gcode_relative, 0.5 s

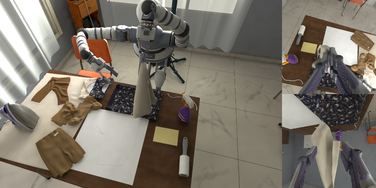R 431 -161 209, 31 86 -40, -94 34 1, 59. L 516 75 475, 59 1 -81, 21 -97 14, 2. Camera 1167 271 1064, -59 -19 -78, -27 96 -3

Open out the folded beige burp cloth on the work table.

T2 G91 G1 X0.0 Y0.0 Z0.0 A0.0 B0.0 C0.0 S0.0
